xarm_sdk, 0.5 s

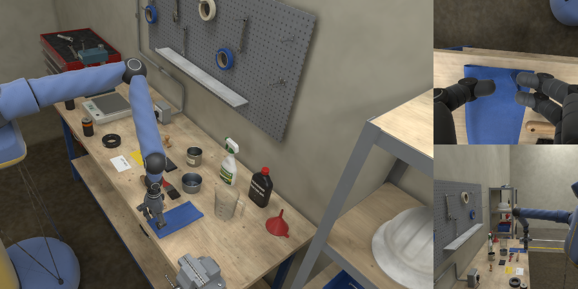R 532 -630 41, 0 -1 -100, -3 100 -1, 28, tips 0 -26 158, 15 24 160, -15 25 160. Camera 32 -1517 1298, 54 58 -61, 78 -62 10
arm.set_servo_cartesian([532.4, -629.9, 41.4, -179.5, -0.1, -178.5])
arm.set_gripper_position(156)
arm.move_thumb(0.0, -26.0, 158.4)
arm.move_index(15.2, 24.2, 160.2)
arm.move_middle(-15.2, 24.6, 159.9)

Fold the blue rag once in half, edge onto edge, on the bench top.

arm.set_servo_cartesian([528.6, -620.2, 7.1, -179.6, 0.1, -181.3])
arm.set_gripper_position(155)
arm.move_thumb(0.0, -26.3, 158.5)
arm.move_index(15.2, 24.4, 160.2)
arm.move_middle(-15.2, 24.8, 159.8)
